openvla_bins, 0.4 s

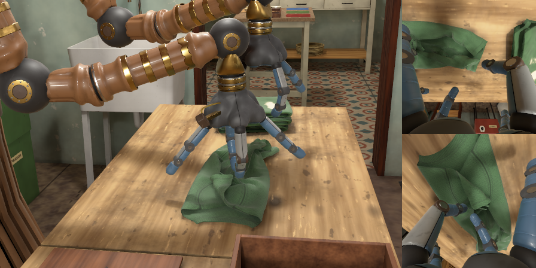R 80 74 1110, 9 94 34, -13 -33 93, 16, tips 0 -19 177, 145 0 158, 0 17 176, -142 0 161. L 148 -72 1268, 4 94 33, -59 -25 77, 88, tips 0 54 179, 146 0 157, 0 -54 179, -146 0 157. Camera 500, -3 -94 -34

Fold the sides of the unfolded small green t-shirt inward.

103 139 128 129 124 126 13 128 132 127 128 128 128 128 123 127 128 128 128 128 130 127 129 122 129 112 128 127 128 128 128 128 128 129 128 128 128 128
